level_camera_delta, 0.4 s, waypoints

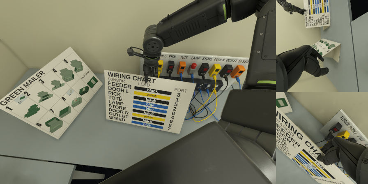R 39 428 372, -6 86 -50, 11 50 86, 0, tips 13 33 104, 18 43 105, 3 43 103, -10 42 101, -23 42 91. L -515 440 3, -49 74 46, -68 0 -73, 14, tips 13 -21 104, 13 -58 105, 6 -37 62, -9 -33 56, -18 -33 50. Base. Head -26 54. Camera 1532, 0 81 58, 100 0 0

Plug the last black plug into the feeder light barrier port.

R501505505t503531482i497478487m500496498r500498499l500500500 L500500500500500500501t499500500i500500500m500500500l500500500 B500500500
